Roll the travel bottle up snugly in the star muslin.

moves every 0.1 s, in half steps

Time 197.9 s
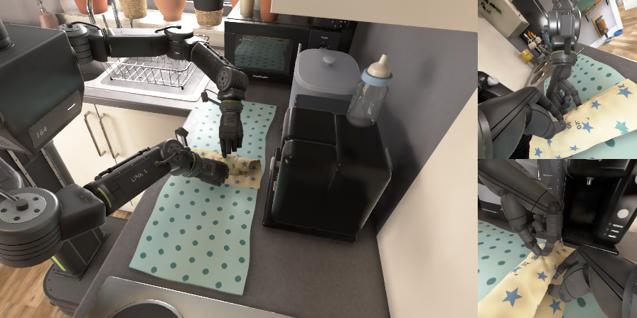C544 R488649391509584554598501481006t512526605i513552605m506536562r492534555l482533550e419596310 L493637399498599486499514599000t513466604i514454605m505463560r492466553l482466548e451594487

R489484482 Lt499507501r500500502
R487478479 Lt499507501m500500502r500500502
R485474479e487476479 Lt500506501
R481470479 Lt500505501e502500496
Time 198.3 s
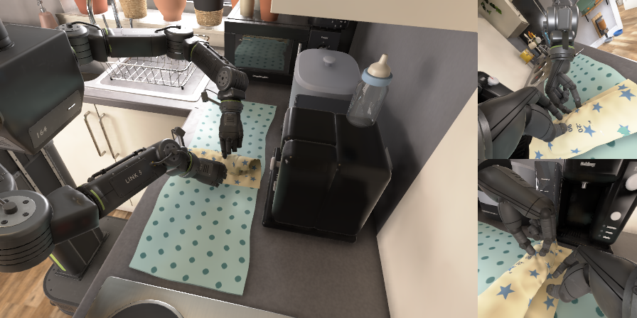C544 R487646388510584554598501481006t512526605i513552605m506536562r492534555l482533550e417595308 L493637399498599486499514599001t512471604i513450605m505463562r492466555l482467549e451594487

R475470481
R467466485496500502500
R460466492494500502500
R452462494492500502500 Lt501502501
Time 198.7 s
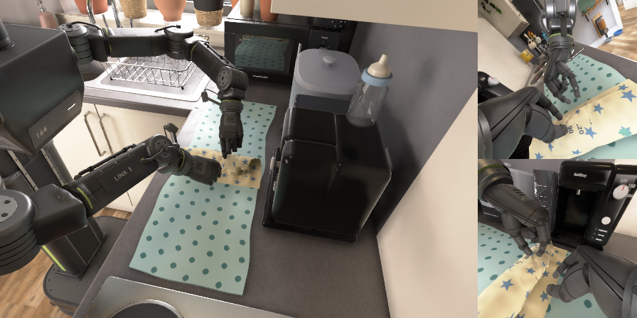C544 R482641386509584553598501481006t512526605i513552605m506536562r492534555l482533550e415590304 L493637399498599486499514599003t512473604i513450605m505463562r492466556l482467550e451593487

R446464494492500502500
R436462497490498502500 Lt501501501
R428460497488498503500
R424458501488498503500
